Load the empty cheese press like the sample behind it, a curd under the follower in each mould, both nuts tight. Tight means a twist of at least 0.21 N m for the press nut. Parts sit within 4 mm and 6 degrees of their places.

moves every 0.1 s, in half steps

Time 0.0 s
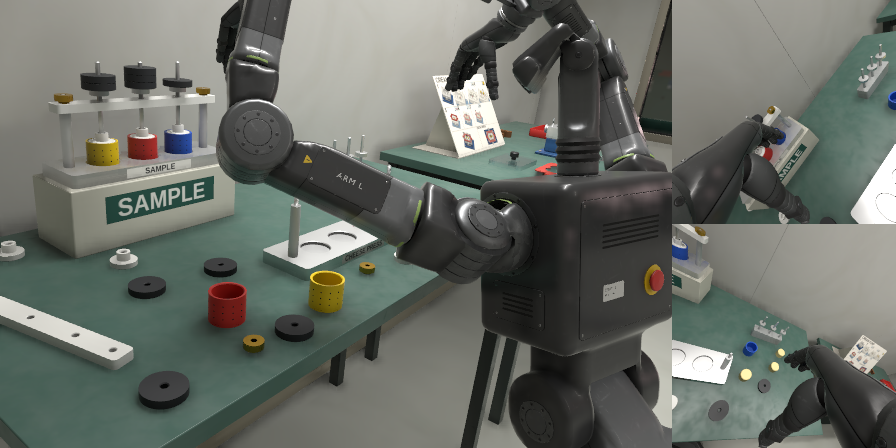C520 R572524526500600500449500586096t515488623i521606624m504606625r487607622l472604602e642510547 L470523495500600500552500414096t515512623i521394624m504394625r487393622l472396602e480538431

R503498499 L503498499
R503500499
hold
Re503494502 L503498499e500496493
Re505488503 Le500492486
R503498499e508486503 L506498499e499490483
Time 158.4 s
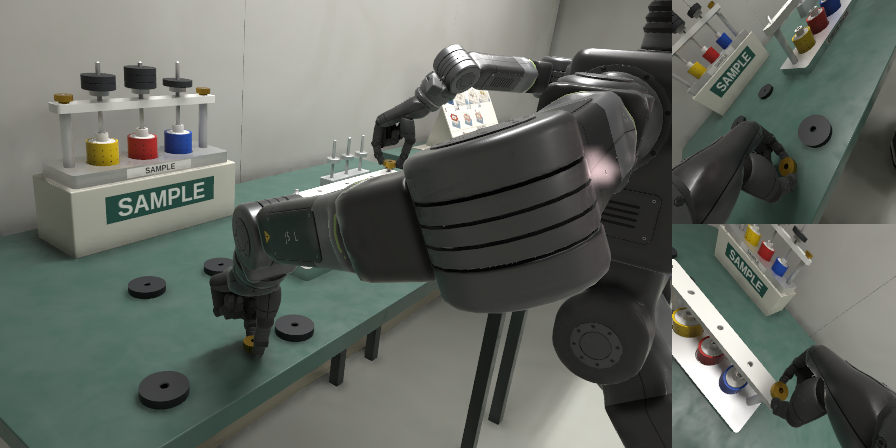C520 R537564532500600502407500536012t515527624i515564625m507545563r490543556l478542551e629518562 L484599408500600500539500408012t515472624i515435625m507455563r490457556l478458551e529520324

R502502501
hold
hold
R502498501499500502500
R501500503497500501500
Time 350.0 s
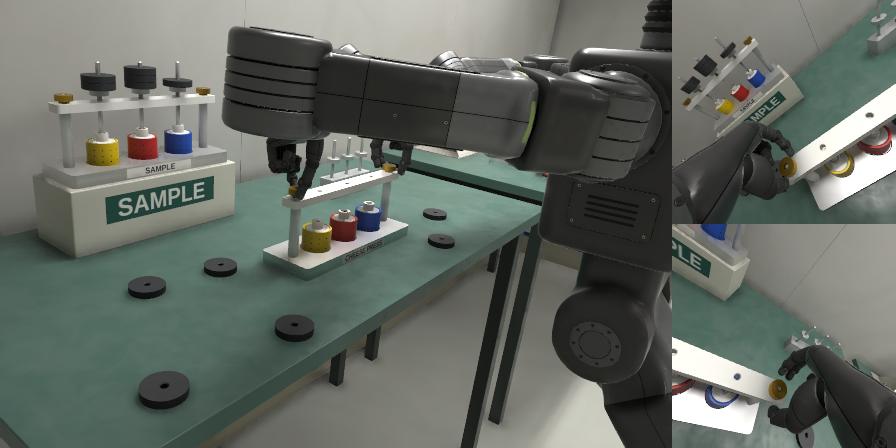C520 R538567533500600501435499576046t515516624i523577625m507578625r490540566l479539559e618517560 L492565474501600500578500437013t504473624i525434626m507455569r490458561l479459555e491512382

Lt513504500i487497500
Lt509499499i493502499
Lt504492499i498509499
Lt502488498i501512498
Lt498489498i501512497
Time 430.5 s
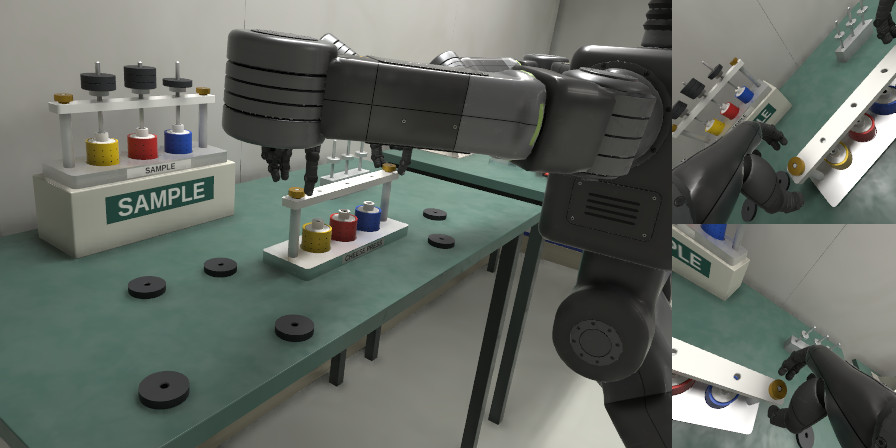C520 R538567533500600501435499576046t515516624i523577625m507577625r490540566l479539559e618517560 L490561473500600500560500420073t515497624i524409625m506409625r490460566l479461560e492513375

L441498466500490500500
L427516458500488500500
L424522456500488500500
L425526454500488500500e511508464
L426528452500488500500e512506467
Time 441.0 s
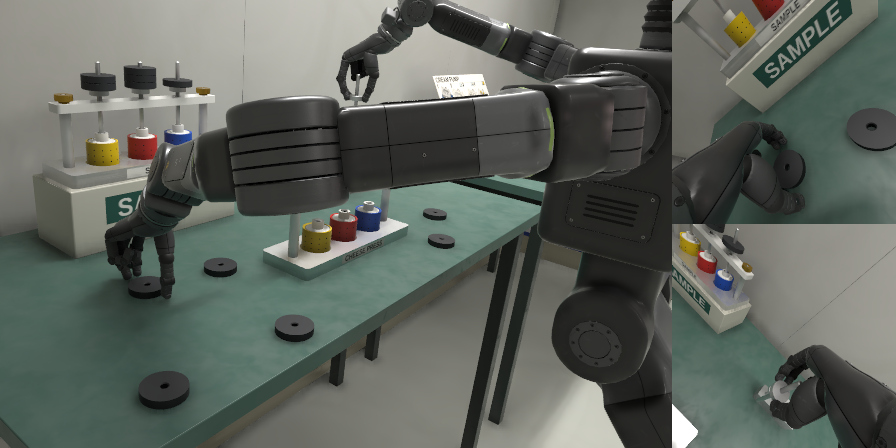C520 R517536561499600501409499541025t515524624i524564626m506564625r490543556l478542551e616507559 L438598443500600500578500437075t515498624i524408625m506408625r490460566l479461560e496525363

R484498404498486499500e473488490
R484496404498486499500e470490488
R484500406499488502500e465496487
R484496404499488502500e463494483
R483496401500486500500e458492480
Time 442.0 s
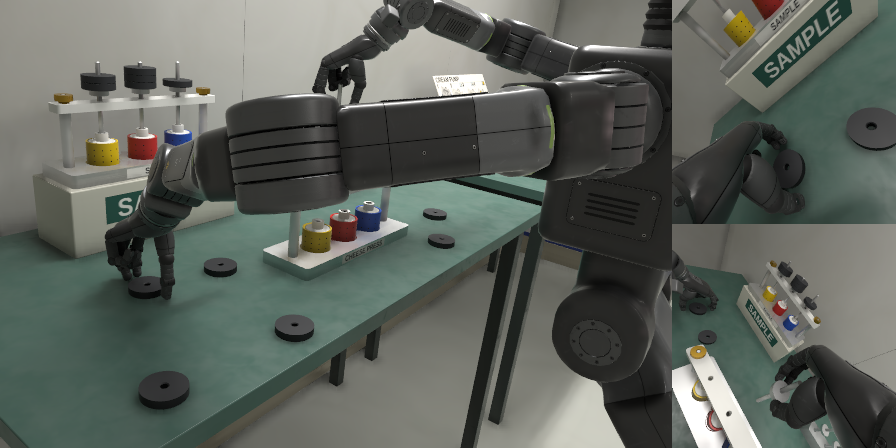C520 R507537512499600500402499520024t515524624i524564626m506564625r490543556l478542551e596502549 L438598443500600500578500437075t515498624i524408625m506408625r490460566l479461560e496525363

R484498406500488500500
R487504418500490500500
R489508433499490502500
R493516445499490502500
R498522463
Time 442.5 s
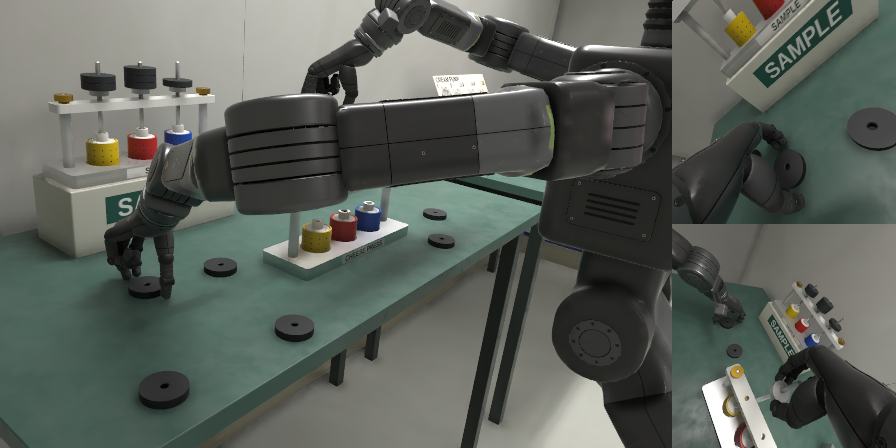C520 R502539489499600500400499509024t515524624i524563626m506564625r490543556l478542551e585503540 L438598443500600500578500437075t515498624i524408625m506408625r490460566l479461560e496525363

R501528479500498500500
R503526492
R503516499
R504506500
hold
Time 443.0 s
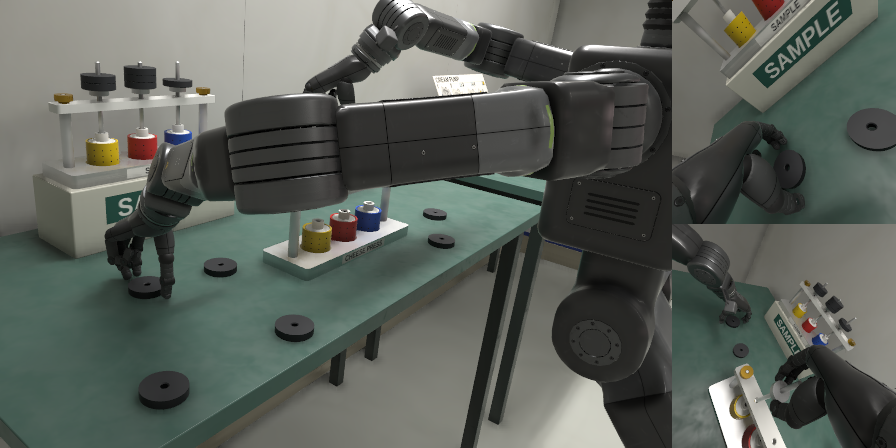C520 R502545486499600500400499508024t515524624i524563626m506564625r490543556l478542551e584505539 L438598443500600500578500437075t515498624i524408625m506408625r490460566l479461560e496525364

hold
hold
R502498501
R500502504e502496501
R498506506
R500504504
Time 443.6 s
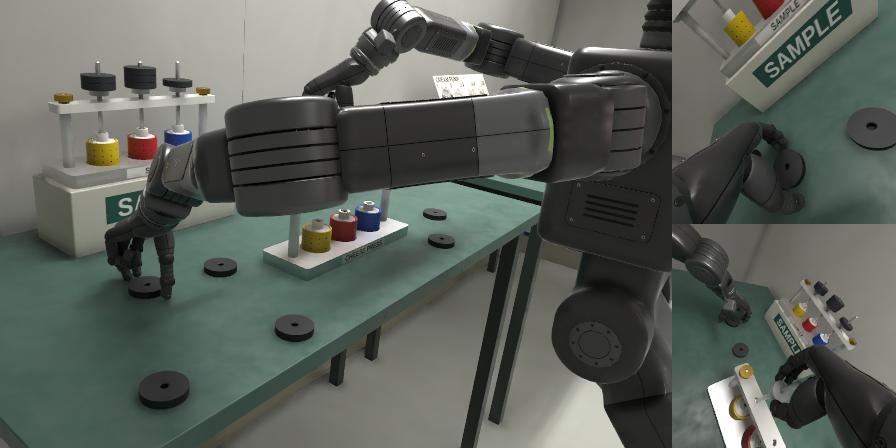C520 R502546487499600500400499508024t515524624i524563626m506564625r490543556l478542551e584505540 L438598443500600500578500437075t515498624i524408625m506408625r490460566l479461560e496525363

R503502502
R504504500
R504506500
R503508499
R502508501
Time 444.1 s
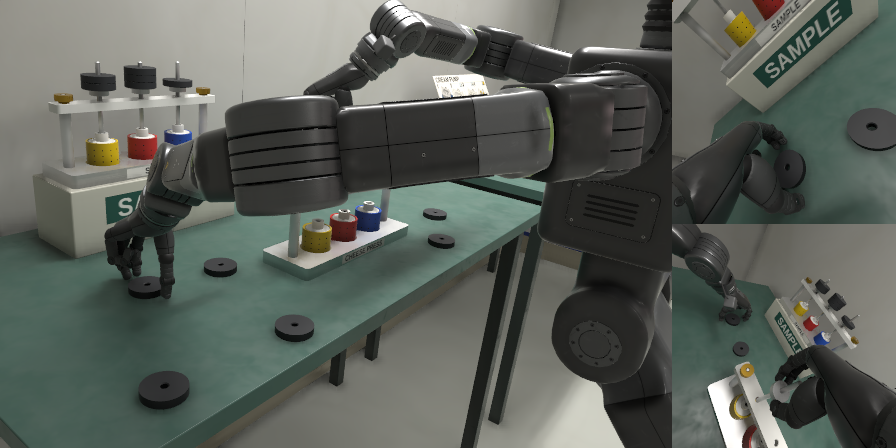C520 R502548487499600500400499508024t515524624i524563626m506564625r490543556l478542551e584506540 L438598443500600500578500437075t515498624i524408625m506408625r490460566l479461560e496525363

R502508501
R503506502
R504508500
R504508500
R504508500
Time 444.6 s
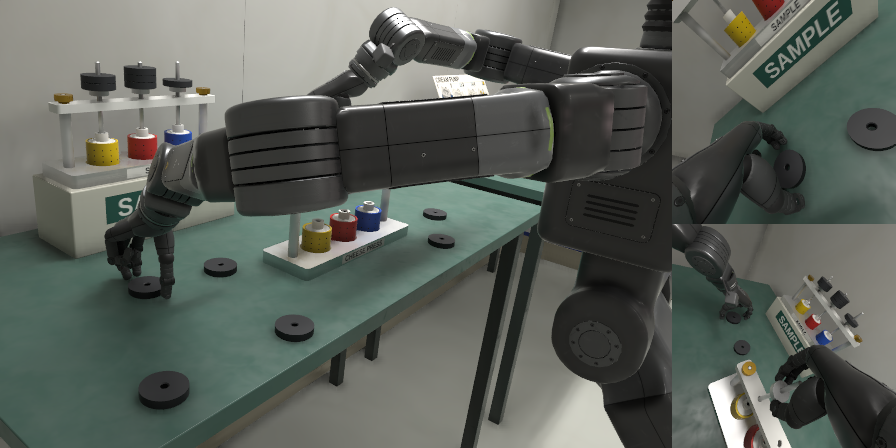C520 R502551487499600500400499508024t515524624i524563626m506564625r490543556l478542551e584508540 L438598443500600500578500437075t515498624i524408625m506408625r490460566l479461560e496525363

R504506500
R504508500
R503508502
R502508501
R503508499
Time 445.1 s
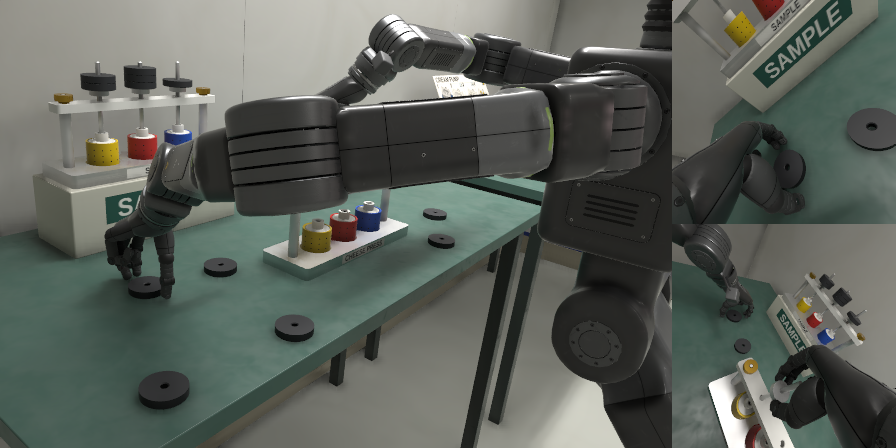C520 R502554487499600500400499508024t515524624i524563626m506564625r490543556l478542551e584510540 L438598443500600500578500437075t515498624i524408625m506408625r490460566l479461560e496525363

R503510499
R503510499
R502508501
R502506501
R503508502
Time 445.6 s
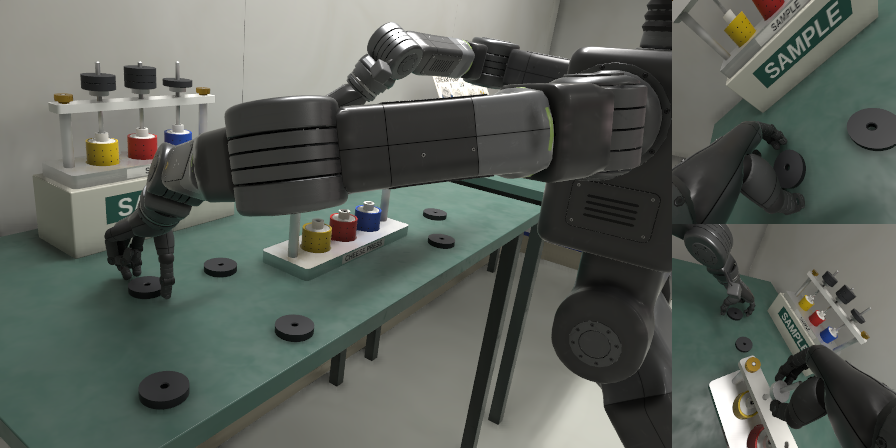C520 R501556487499600500400499508024t515524624i524563626m506564625r490543556l478542551e584511540 L438598443500600500578500437075t515498624i524408625m506408625r490460566l479461560e496525363

R504508500
R504508500
R503508499i498491497m500493498
R502510501
R502508501
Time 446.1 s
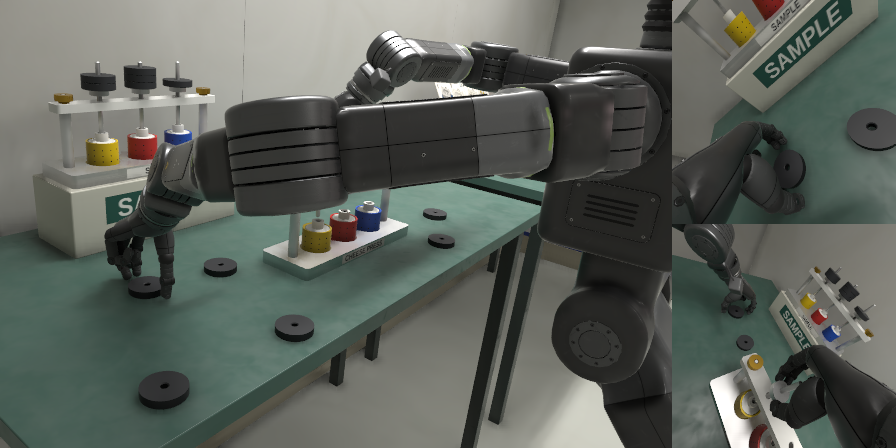C520 R501560487499600500400499508024t515524624i524563626m506564626r490543556l478542551e584513541 L438598443500600500578500437075t515498624i524408625m506408625r490460566l479461560e496525363

R503508499
R503508499
R503510499
R504508500
R504508500
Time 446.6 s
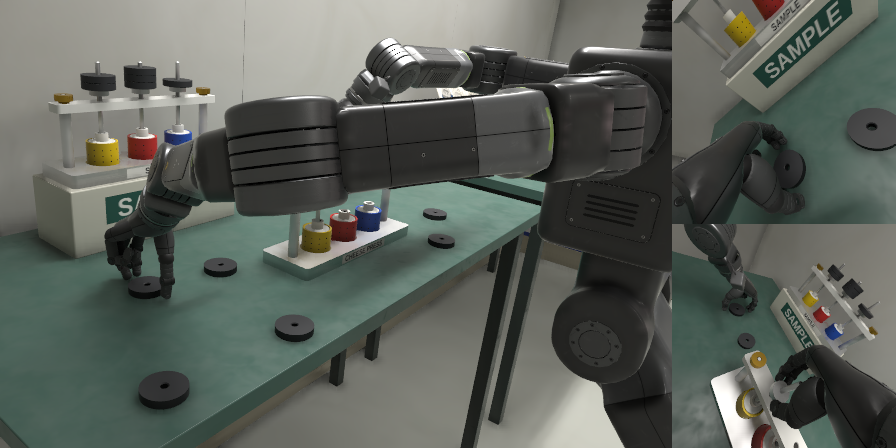C520 R502563487499600500400499508024t515524624i524563626m506564626r490543556l478542551e584515541 L438598443500600500578500437075t515498624i524408625m506408625r490460566l479461560e496525363

R503508502
R502508501
R503506499
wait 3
R502500501t501508499i499496499m500496499
Rt499500500i500499500m500499500
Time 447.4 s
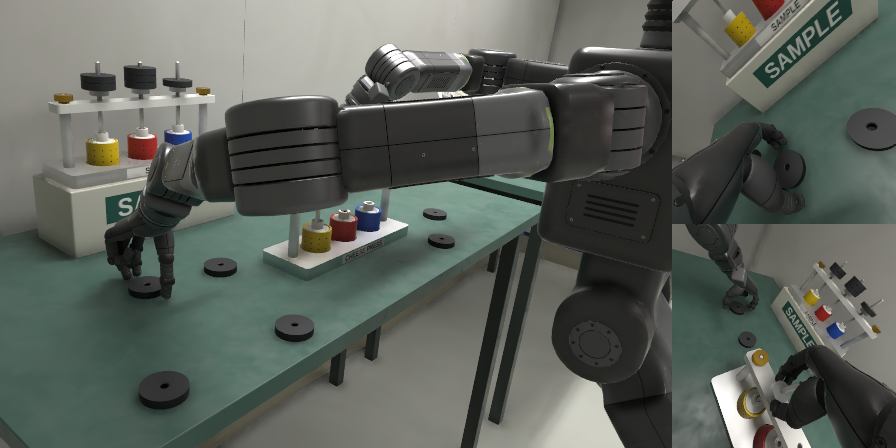C520 R501565487499600500400499508025t515524624i524563626m507564626r490543556l478542551e584517541 L438598443500600500578500437075t515498624i524408625m506408625r490460566l479461560e496525363

Rt500499500i500501500m500501500
Rt500499500i500502500m500502500
Rt500499500i500503500m500503500
Rt500498500i500503500m500503500
Rt500492500i500510500m500510500r500498503l500498502
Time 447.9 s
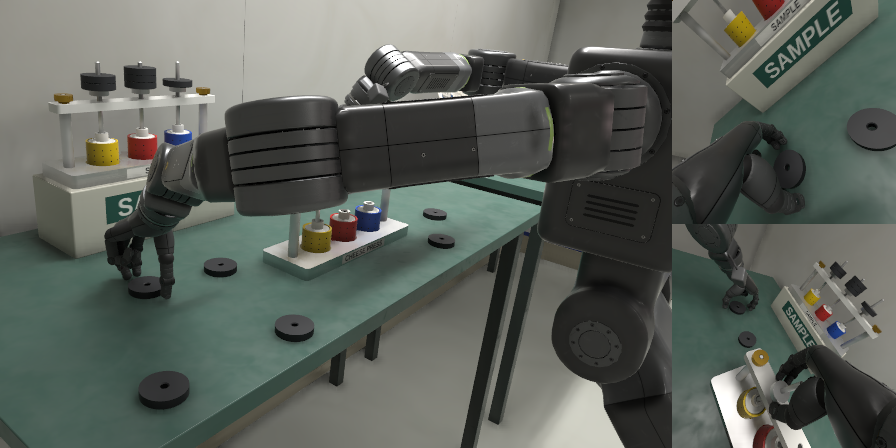C520 R501565487499600500400499508031t515521625i524567626m507567626r490543556l478542551e584517541 L438598443500600500578500437075t515498624i524408625m506408625r490460566l479461560e496525363

Rt500489499i500513499m500513499r500499503l501497503
Rt500493499r500498506l501498505
Rt500498500i500506500
Rl500500503
Rr500500502
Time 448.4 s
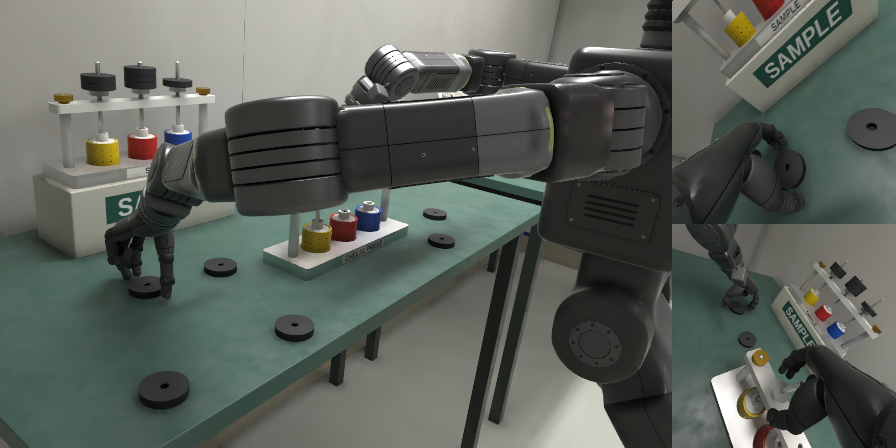C520 R501565487499600500400499508053t515513624i524580625m507580625r490541562l479539556e584517541 L438598443500600500578500437075t515498624i524408625m506408625r490460566l479461560e496525363

Rr500500502l500500502
Rr500500502
Rr500500502l500500502
hold
Rr500499501
R504492500e500490500
R504482500
R503468499
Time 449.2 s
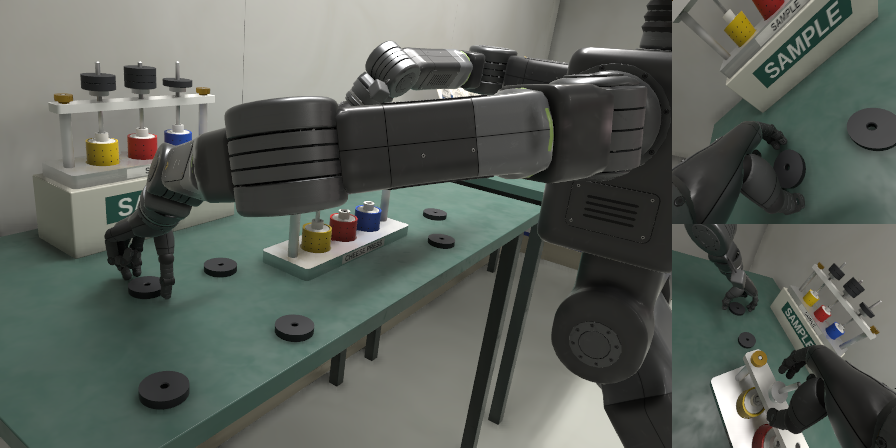C520 R502563487499600500400499508052t515513625i524580626m507580625r490540566l478539559e584515541 L438598443500600500578500437075t515498624i524408625m506408625r490460566l479461560e496525363

R503454499
R505438503
R505424515
R508426536500504500500
R510442561500512500500e527464517
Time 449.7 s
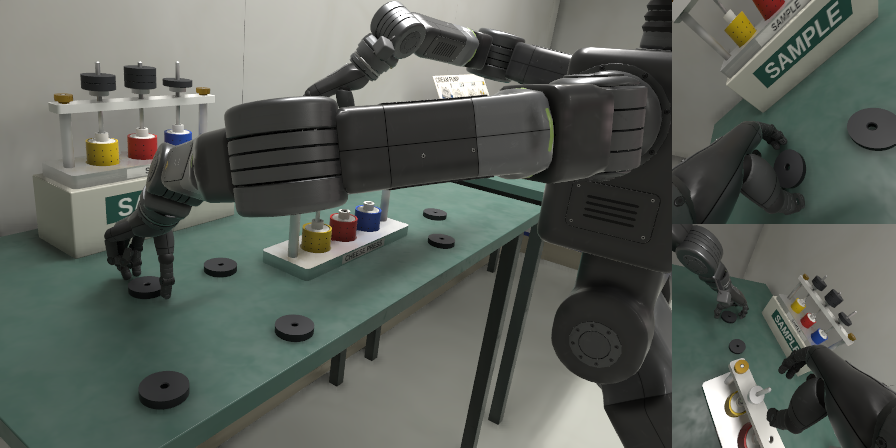C520 R502547492499600500401499510052t515513625i524580626m507580625r490540566l478539559e586508542 L438598443500600500578500437075t515498624i524408625m506408625r490460566l479461560e496525363

R513466582500518500500
R517488595500518500500
R518504597500518500500
R516504596500518500500
R517504595500518500500
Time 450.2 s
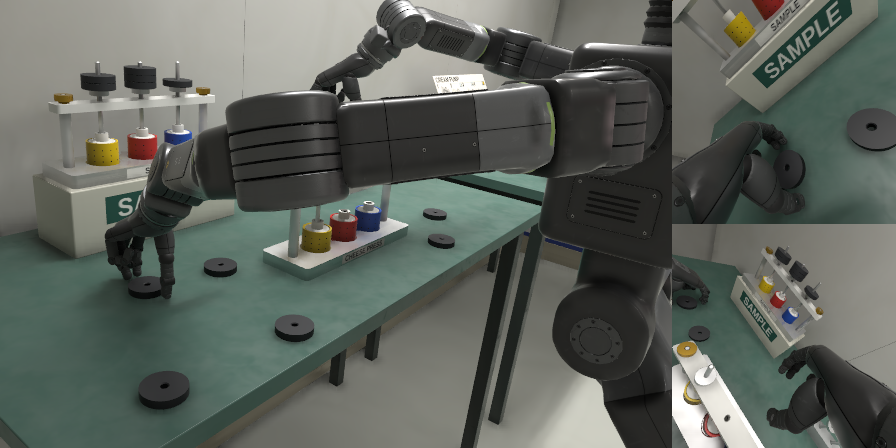C520 R506545517499600500404499527052t515513625i524580626m507580625r490540566l478539559e597506550 L438598443500600500578500437075t515498624i524408625m506408625r490460566l479461560e496524364

R516504596500518500500
R516504596500518500500e535504520
R516506596500516500500e537502519
R517506595500516500500
R518502593502518501500
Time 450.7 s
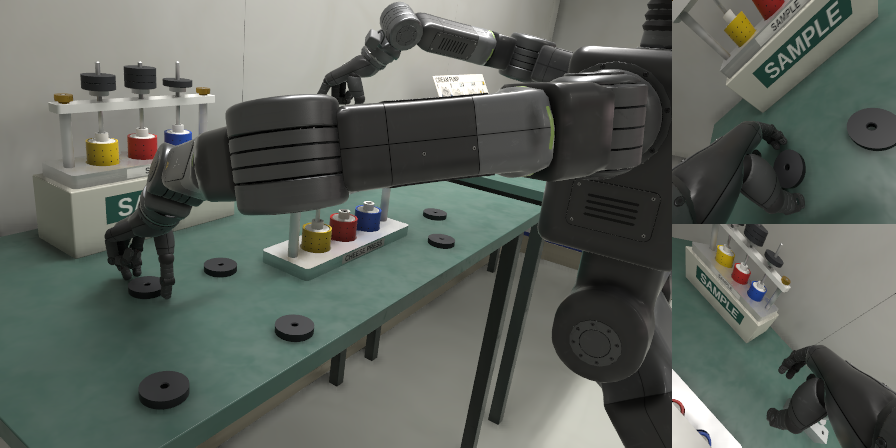C520 R509547542499600500409499541052t515513625i524580626m507580625r490540566l478539559e607508555 L438598443500600500578500437075t515498624i524408625m506408625r490460566l479461560e496525363

R520502591502518501500
R518502593500518500500
R517504595500518500500
R517508595500518500500e517502506
R519508596502518501500
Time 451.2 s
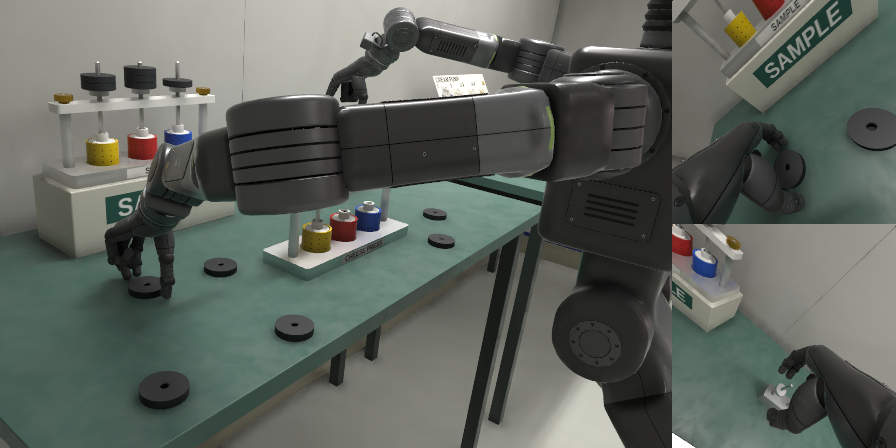C520 R513549564500600500416500554052t515513625i524580626m507580625r490540566l478539559e612510558 L438598443500600500578500437075t515498624i524408625m506408625r490460566l479461560e496525363

R519506596502518501500
R517508595500518500500
R517512595500518500500
R514526585502516501500
R511546571502514501500
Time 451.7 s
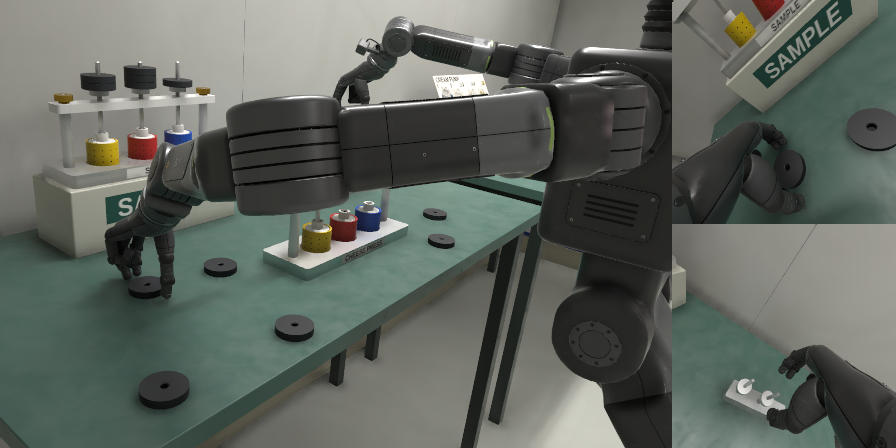C520 R517554591499600500427499568052t515513625i524580626m507580625r490540566l478539559e613513558 L438598443500600500578500437075t515498624i524408625m506408625r490460566l479461560e496525363

R508562550502510501500e492524497
R505570529e494526498
R502568511
R503566502
R502546501
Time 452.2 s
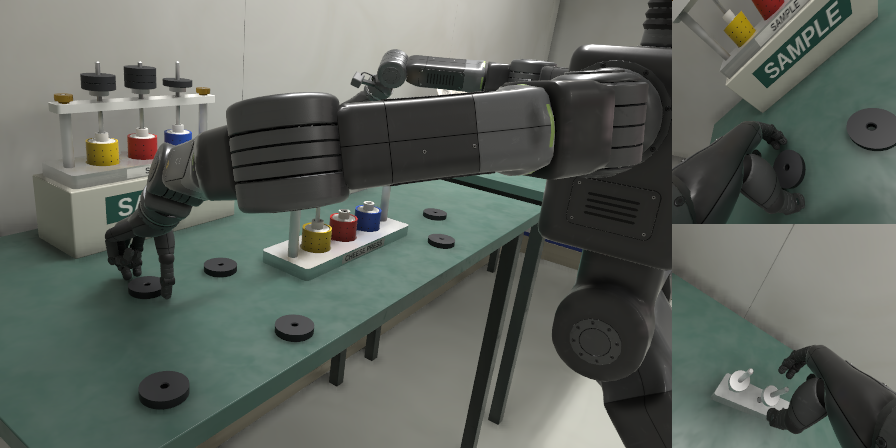C520 R518571596499600501429499570052t515513625i524580626m507580625r490540566l478539559e612520558 L438598443500600500578500437075t515498624i524408625m506408625r490460566l479461560e496525363

R503538499500500500500
R501530498
R501522498
R503512499
hold
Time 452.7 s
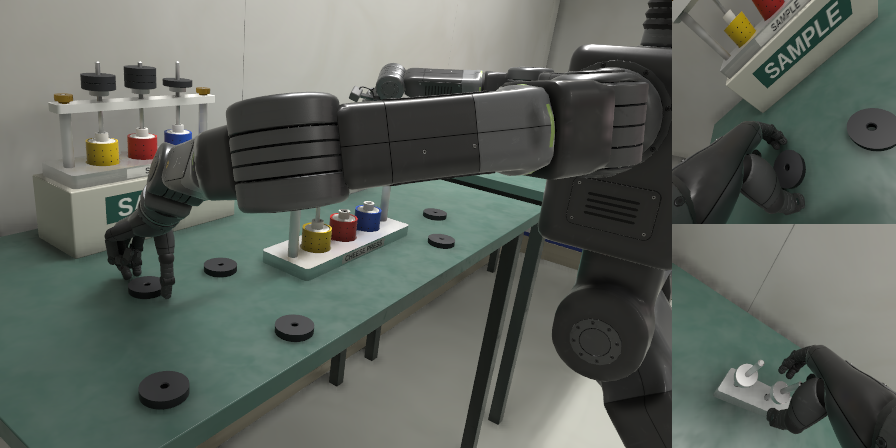C520 R518578596500600501429499570052t515513625i524580626m507580625r490540566l478539559e612524558 L438598443500600500578500437075t515498624i524408625m506408625r490460566l479461560e496525363

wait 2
R503498499t500505500i500495500m500495500
R504500500
Rt500505500i500495500m500495500
Rt500505500i500494500m500495500
Rt500504500i500494500m500495500
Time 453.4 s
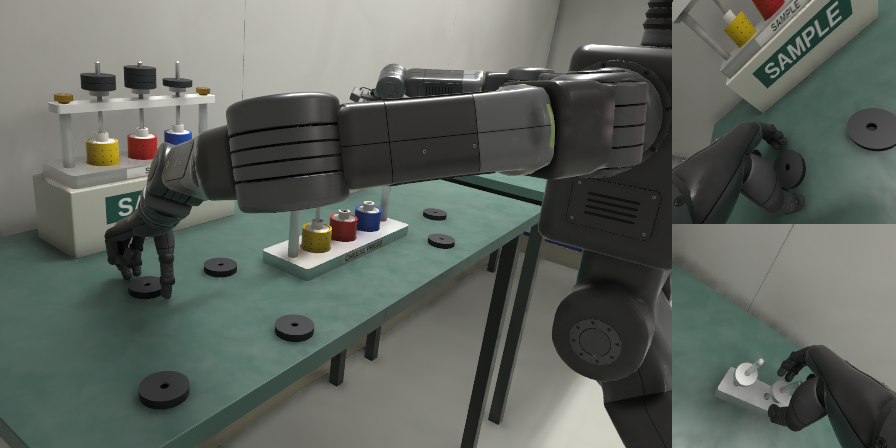C520 R518578596499600501429499570040t515519625i524574626m507574625r490540566l478539559e612524558 L438598443500600500578500437075t515498624i524408625m506408625r490460566l479461560e496525363

Rt500504500i500494500m500495500
Rt500505500i500494500m500495500
Rt500505500i500494500m500495500
Rt500505500i500494500m500495500
Rt500501500i500499500m500495500
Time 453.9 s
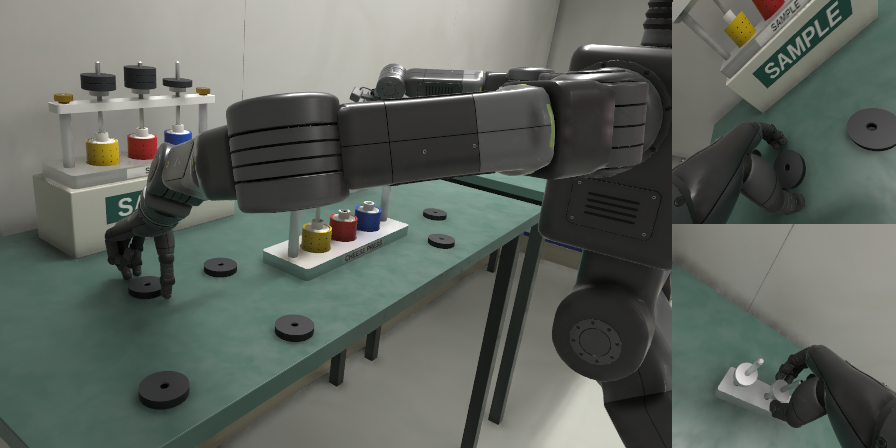C520 R518578596499600501429499570028t515524625i524566626m507567625r490540566l478539559e612524558 L438598443500600500578500437075t515498624i524408625m506408625r490460566l479461560e496525363

Rt500505499i499497499m500499499
Rt501511497i499495498m500497498r500501499l501500499
Rt501517496i499492498m499495498r500500497l501500497
hold
Ri499491498m500494498r500500497l501500497
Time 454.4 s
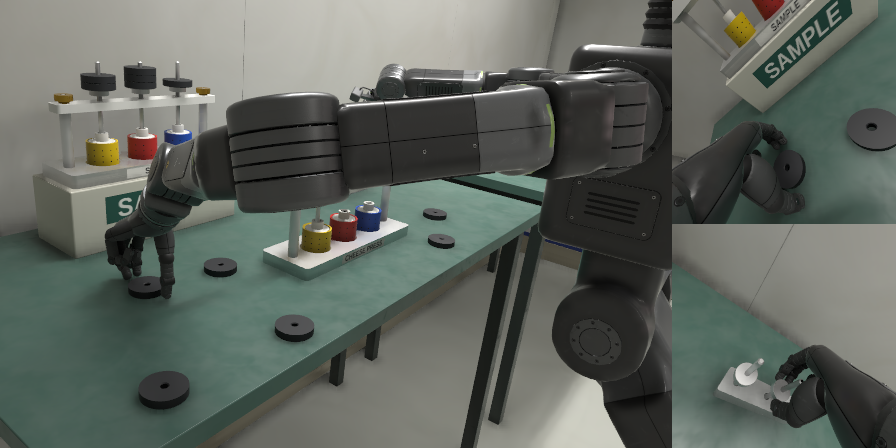C520 R518578596499600501429499570025t515526624i524565626m506566625r490540564l479539557e612524558 L438598443500600500578500437075t515498624i524408625m506408625r490460566l479461560e496525363

Rm500493497r500500497l501500498
Rt502515496i498491497l500500498
R503490499r500500497l500500498
R503478499t502516496l500500498
R503460499r500501497l500501498
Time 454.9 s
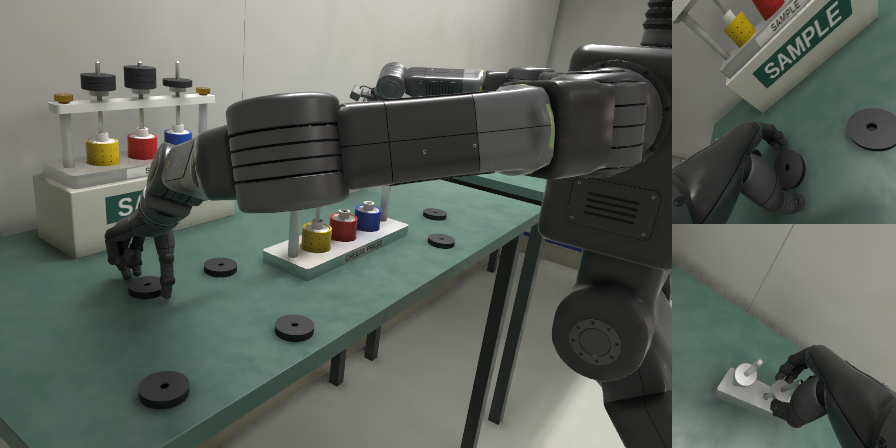C520 R518577596500600501429499570025t514526624i524565625m506565625r490540560l479539554e612523558 L438598443500600500578500437075t515498624i524408625m506408625r490460566l479461560e496525363

R501448498
R503430499500498500500e502466501
R506416499500494500500r500501499l500501499e503460502
R506408499500492500500e500460500
R502402497500490500500e495460497
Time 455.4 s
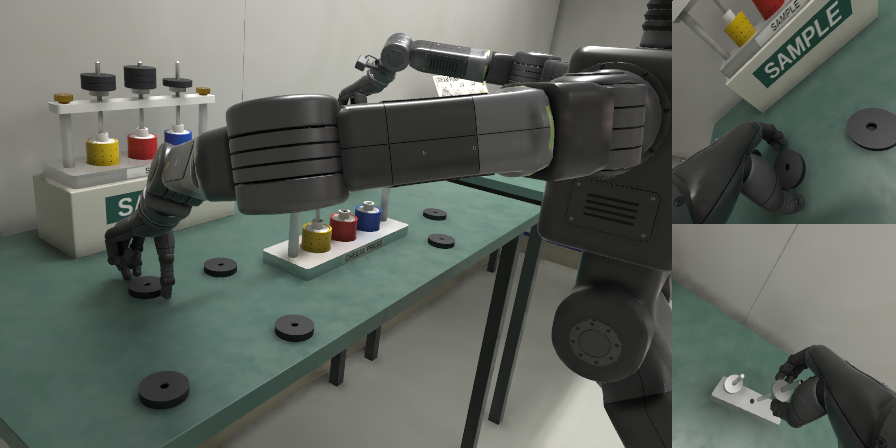C520 R518558596499600501427499568025t514526624i524565625m506565625r490541557l479541552e613515559 L438598443500600500578500437075t515498624i524408625m506408625r490460566l479461560e496525363

R500406488500488500500r499501499l500501499e493460496
R499412476500486500500
R497426453500484500500
R499446432500486500500
R500468415500486500500
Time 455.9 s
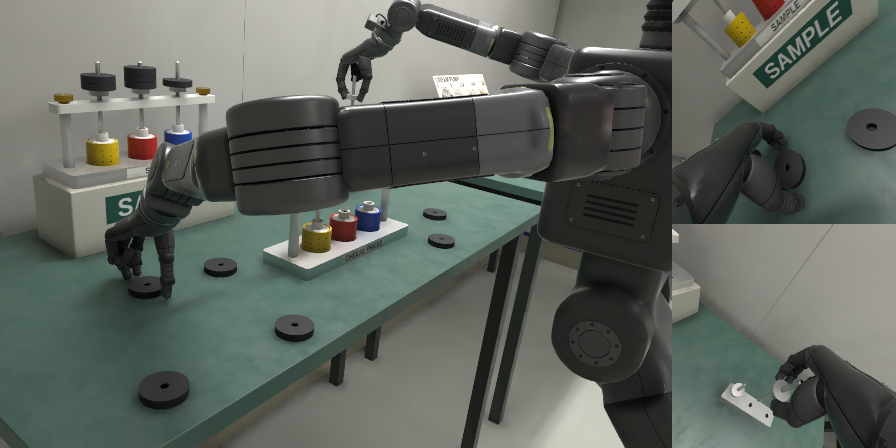C520 R517538587499600501419499558025t514526624i524565625m506565625r490542556l478542551e614507558 L438598443500600500578500437075t515498624i524408625m506408625r490460566l479461560e496525363

R502484408500488500500
R503494404498488499500e509492501
R501496406498488499500e503492499
R500498407498488499500e498494499
R500500407500488500500e492496497
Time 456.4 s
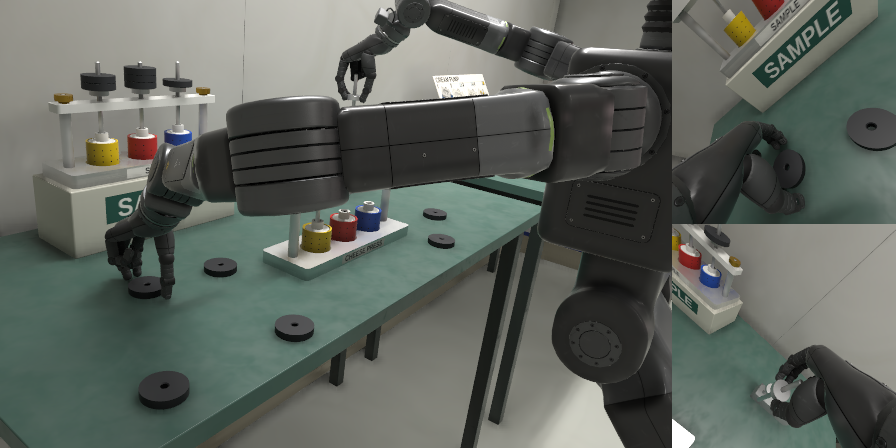C520 R517537562500600501413499549025t514526624i524565625m506565625r490542556l478542551e616505558 L438598443500600500578500437075t515498624i524408625m506408625r490460566l479461560e496525363

R499496406499488502500e489494495
R499500406498488499500e483496494
R500498407498488499500e479494491
R501496410500488500500
R504502410500490500500
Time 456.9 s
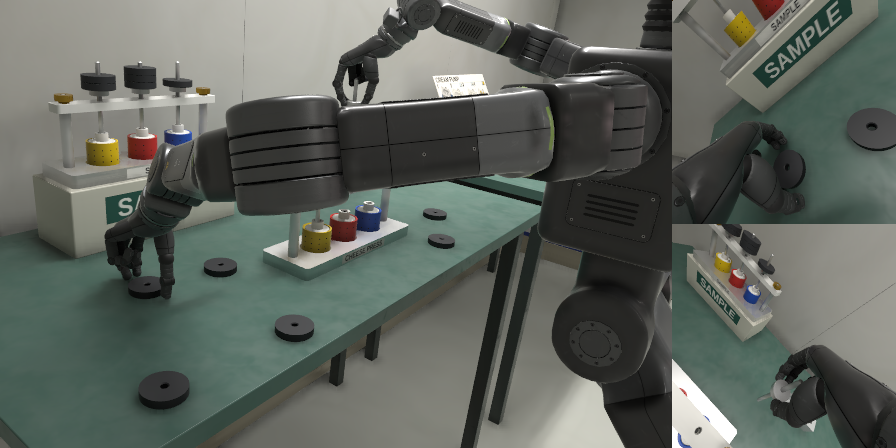C520 R516537538500600501408499539025t514526624i524565625m506565625r490542556l478542551e612504557 L438599443500600500578500437075t515498624i524408625m506408625r490460566l479461560e496525363

R500494407499490502500
R500498407498488499500
R498500411498488499500
R497502417500490500500e464488479
R498506425500492500500
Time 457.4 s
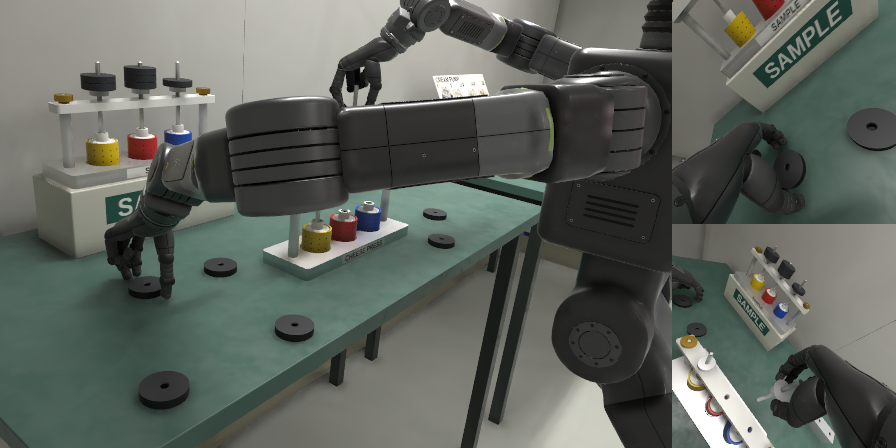C520 R515537516499600501405499531025t514526624i524565625m506565625r490542556l478542551e603502552 L438598443500600500578500437075t515498624i524408625m506408625r490460566l479461560e496526363

R504512436500492500500
R507516449499492502500t503517495m500494498r500501499
R505524470
R504526486
R503520495
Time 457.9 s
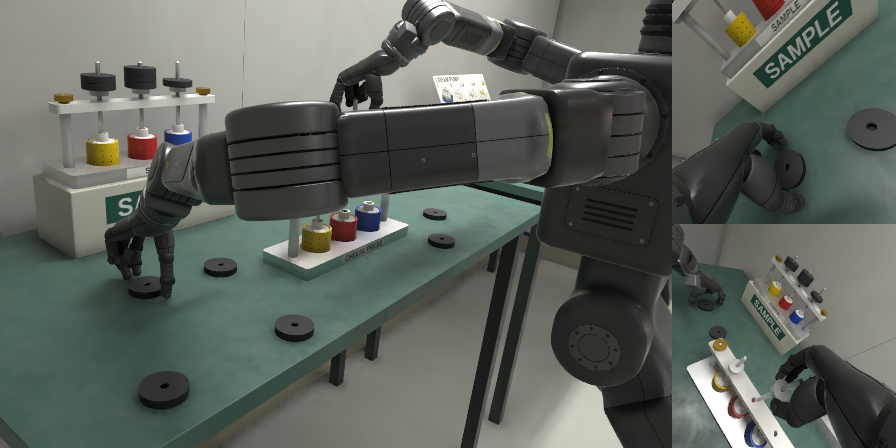C520 R515543503499600501403499525024t515526624i524565625m506566625r490543556l478542551e598503550 L438598443500600500578500437075t515498624i524408625m506408625r490460566l479461560e496526363

R504514498
hold
hold
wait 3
R503496502
hold
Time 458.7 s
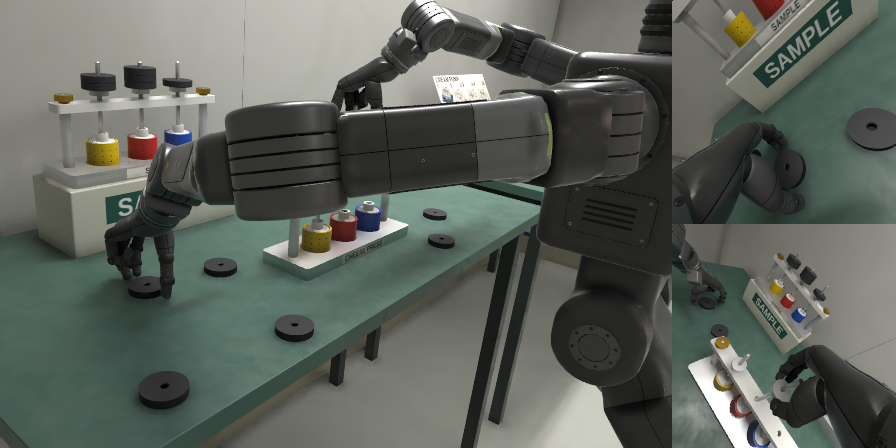C520 R515545503499600500403499525024t515526624i524565625m506566625r490543556l478542551e598504550 L438598443500600500578500437075t515498624i524408625m506408625r490460566l479461560e496526363

Rt501516496i498490497
hold
hold
R502500501
R499504502
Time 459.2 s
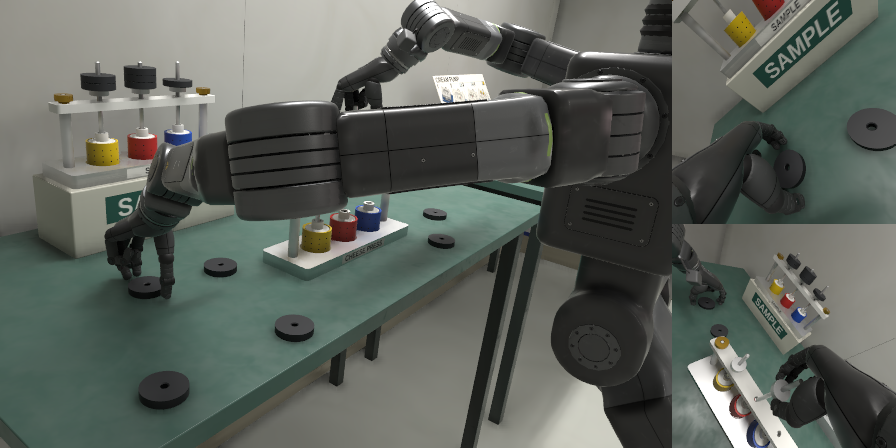C520 R515545503499600500403499525024t515526624i524565625m506566625r490543556l478542551e598504550 L438598443500600500578500437075t515498624i524408625m506408625r490460566l479461560e496526363

R497508501501500503500
R500508500
R502504501
R503504502
R503506502
